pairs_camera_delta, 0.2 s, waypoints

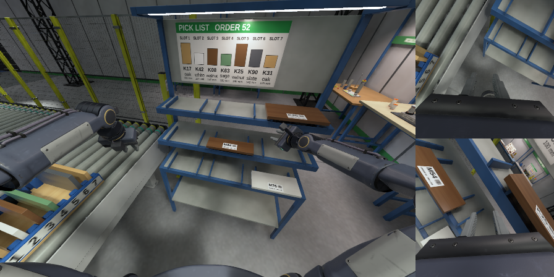R 353 -17 717, -11 -18 98, 60 -80 -8, 34. L -319 42 575, -7 47 88, 99 -11 13, 34. Base. Head 0 37. Camera 837, 0 -80 -61

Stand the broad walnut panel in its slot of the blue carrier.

R: position x=+30 y=-16 z=-12 rotation rx=+10.0 ry=+4.5 rz=-13.0 | L: position x=+0 y=+0 z=+0 rotation rx=+0.3 ry=-0.1 rz=+0.8 | base forward=+0 left=+0 turn_left=-0.1
